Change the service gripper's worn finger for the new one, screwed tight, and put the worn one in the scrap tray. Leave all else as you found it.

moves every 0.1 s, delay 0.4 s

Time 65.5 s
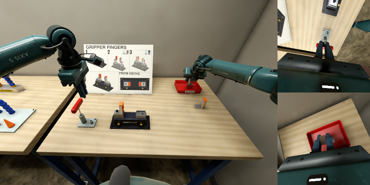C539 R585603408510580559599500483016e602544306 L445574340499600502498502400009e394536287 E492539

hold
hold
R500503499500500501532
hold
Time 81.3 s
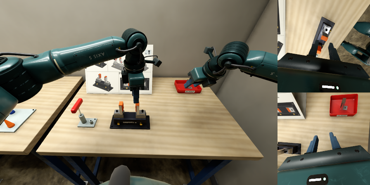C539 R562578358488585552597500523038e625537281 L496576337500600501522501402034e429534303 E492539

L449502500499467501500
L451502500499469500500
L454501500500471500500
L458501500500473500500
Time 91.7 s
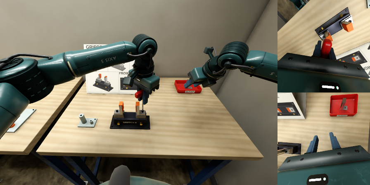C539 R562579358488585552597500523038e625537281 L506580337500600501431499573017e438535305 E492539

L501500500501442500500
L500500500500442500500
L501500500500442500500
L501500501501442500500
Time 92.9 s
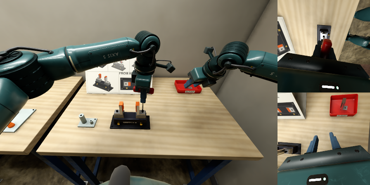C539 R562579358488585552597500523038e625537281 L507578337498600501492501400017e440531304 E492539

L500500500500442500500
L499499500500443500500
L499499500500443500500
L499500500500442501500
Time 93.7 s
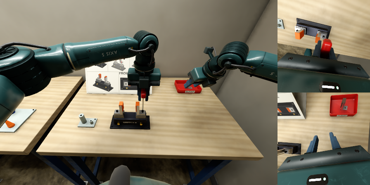C539 R562579358488585551597500523038e625537281 L506578337500600500600500508017e439529304 E492539

L500500499500447500500
L500504499500470500500
L500507500500497500500
L500506501500526500500
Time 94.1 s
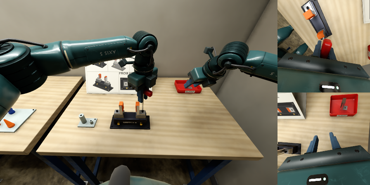C539 R562579358488585551597500523038e625537281 L506578337500600501559499581017e438527304 E492539

L500503501500548500500
L500501501500558500500
L501501501499560500500
L501501500499560500500
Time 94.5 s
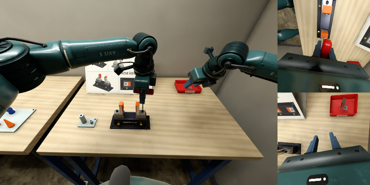C539 R562579358488585552597500523038e625537281 L506579337500600501517499598017e438527304 E492539

L501501500500559500500
L501501500500560500500
L501501500500559500500
L500501499499560499500
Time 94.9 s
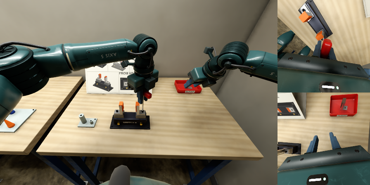C539 R562579358488585552597500523038e625537281 L506580337500600500583500556017e439529304 E492539

L500501499499561499500
L500501499499560500500
L500501499500560500500
L500501499500560500500
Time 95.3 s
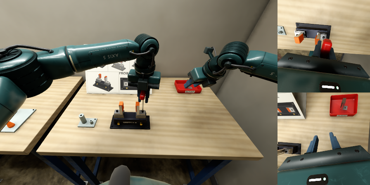C539 R562579358488585552597500523038e625537281 L506580337499600500592501462017e440531304 E492539

L500501499499560500500
L500501499499559500500
L500501499499559500500
L500501499499560500500
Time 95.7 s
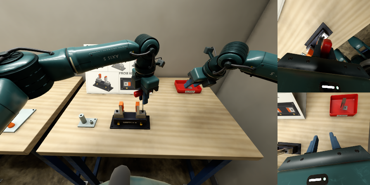C539 R562579358488585552597500523038e625537281 L506580337499600501538501408017e439532305 E492539

L499501499500561500500
L499501499500561500500
L499501500499559500500
L499501500499559500500
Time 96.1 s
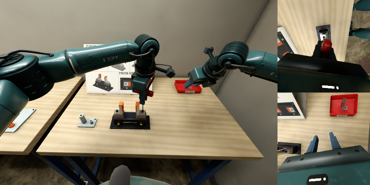C539 R562579358488585552597500523038e625537281 L507580337499600501452501412017e439533305 E492539

L499501500499560500500
L500501500500560500500
L500501500500555500500
L500501500500535500500
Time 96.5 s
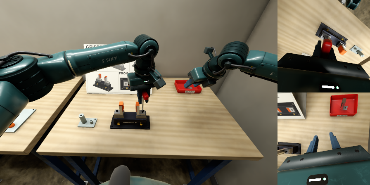C539 R562579358488585552597500523038e625537281 L506580336500600502402500483017e438534305 E492539

hold
L500501500499502500500
hold
hold
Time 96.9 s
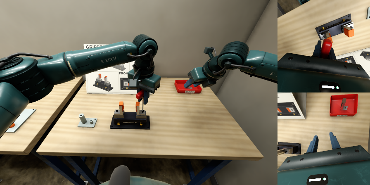C539 R562579358488585552597500523038e625537281 L506580337500600502423499564017e438535305 E492539

L500497500500486500500
L501493500500471500500
L501493500500457500500
L501497500500447500500
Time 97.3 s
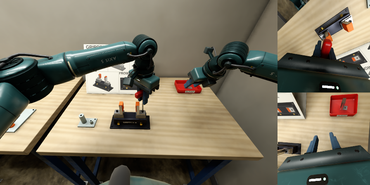C539 R562579358488585551597500523038e625537281 L506580337500600501431499573017e438535305 E492539

L501499500500444500500
L501500500500443500500
L501500500501443500500
L500500500501442501500
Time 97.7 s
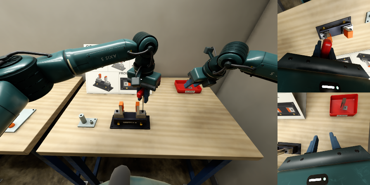C539 R562579358488585551597500523038e625537281 L506578337500600501409499541017e438534305 E492539

L500499500500443500500
L501499501500442500500
L500500501500442500500
L500500501501442500500
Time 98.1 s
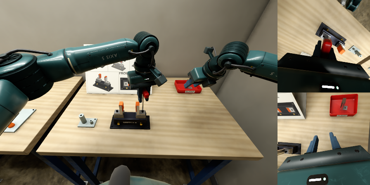C539 R562579358488585551597500523038e625537281 L506578337499600502409500459017e439533305 E492539

L499500501501443500500
L500500501500443500500
L500500501500442500500
L500500500500442500500
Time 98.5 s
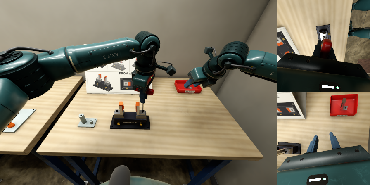C539 R562579358488585551597500523038e625537281 L507578337499600501472500404017e440532304 E492539

L499500500500442500500
L499500500500442500500e499493499
L499499501501443501500
L499499500500443501500
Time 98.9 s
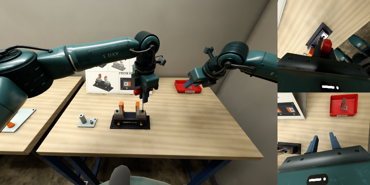C539 R562579358488585551597500523038e625537281 L507578337499600500554501416017e440530304 E492539

L500500500500443500500
L499500500501442500500
L499500499501442500500
L499500499500443500500
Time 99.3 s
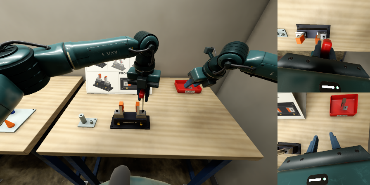C539 R562579358488585551597500523038e625537281 L506578337499600500599501487017e439528304 E492539

L500500499500443500500
L500500500500447500500
L500504500500469500500
L500507500500496500500
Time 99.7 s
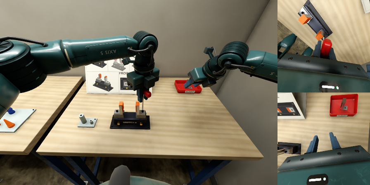C539 R562579358488585551597500523038e625537281 L506578337500600501574500567017e439526303 E492539

L500506500500526500500
L500502501500548500500
L500501501499559500500
L500501501500559500500
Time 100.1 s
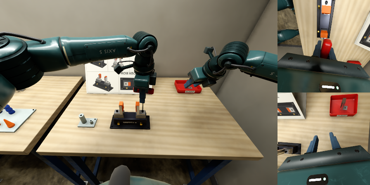C539 R562578358488585552597500523038e625537281 L506579337500600501515499599017e438524303 E492539

L500501500500559500500
L501501500500560500500
L501501500500560500500
L501501500500560500500
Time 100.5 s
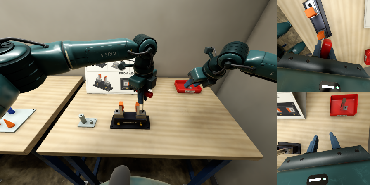C539 R562579358488585552597500523038e625537281 L506580337500600500568500573017e439527304 E492539

L501501500499560500500
L500501500499560500500
L500501499500559500500
L500501499500559500500
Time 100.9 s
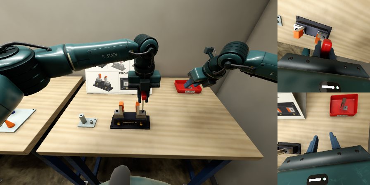C539 R562579358488585552597500523038e625537281 L506580337499600500600501494017e439529304 E492539

L500501499499560500500
L500501499499560500500
L500501499499560500500
L500501499499559500500
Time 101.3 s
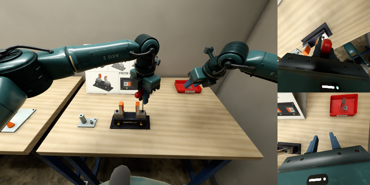C539 R562579358488585552597500523038e625537281 L506580337498600501558501418017e440531304 E492539

L499501499499560500500
L499501499499560500500
L499501500499560500500
L499501500500560500500
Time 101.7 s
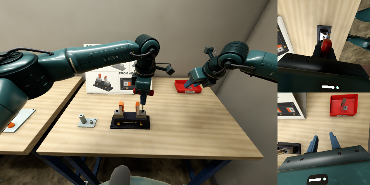C539 R562578358488585552597500523038e625537281 L507580337498600501473501404017e439532305 E492539

L499501500500560500500
L499501500500560500500
L499501500499559500500
L500501500499555500500
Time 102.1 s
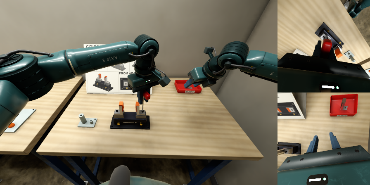C539 R562578358488585552597500523038e625537281 L506580337499600502408500461017e439533305 E492539

L500501500500536500500
L500501500500513500500
hold
hold
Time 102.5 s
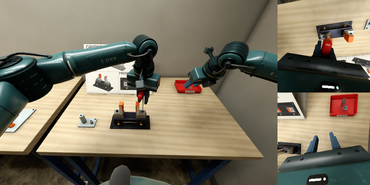C539 R562579358488585552597500523038e625537281 L506580337500600502412499547017e438534305 E492539

L500497500500486500500
L501493500500470500500
L501493500500457501500
L501496499500447500500
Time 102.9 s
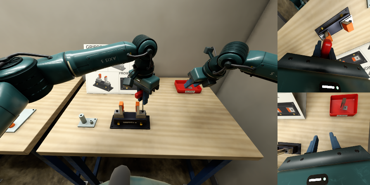C539 R562578358488585552597500523038e625537281 L506580337500600501431499573017e438535305 E492539

L501499499500443500500
L501500500500443500500
L501500501501443500500
L501500501501443500500
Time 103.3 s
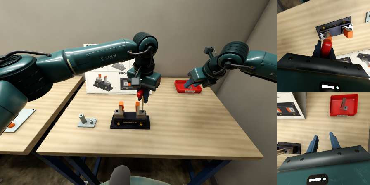C539 R562578358488585551597500523038e625537281 L506578337500600502409499542017e438533305 E492539

L500500500500442500500
L500500500500442500500
L500500501500443500500
L500500501501443500500
